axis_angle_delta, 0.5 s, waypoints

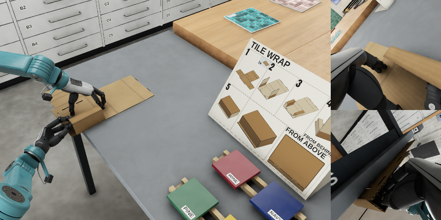R 477 -48 25, 96 -16 24, 18 98 -7, 0, tips 9 40 124, 21 49 125, 4 56 126. L 559 -2 16, 4 -2 -100, -95 32 -4, 94, tips 15 8 123, 21 -100 126, 4 -101 125. Base. Camera 274 -834 775, 45 58 -68, 79 -61 0

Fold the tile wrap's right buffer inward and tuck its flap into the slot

right position: 0.2 -0.6 0.5; rotation: -0.02 0.76 -0.65 1.0; thumb: 1.2 3.8 -2.1; index: -0.2 -2.2 -1.2; middle: 0.0 -1.3 -0.7
left position: 0.0 0.1 -0.8; rotation: 0.11 -0.79 0.60 0.4; gripper: 7.9; thumb: 0.2 -0.4 0.1; index: 0.0 -0.2 0.0; middle: 0.0 0.0 0.0
base: 0.0 0.0 0.0
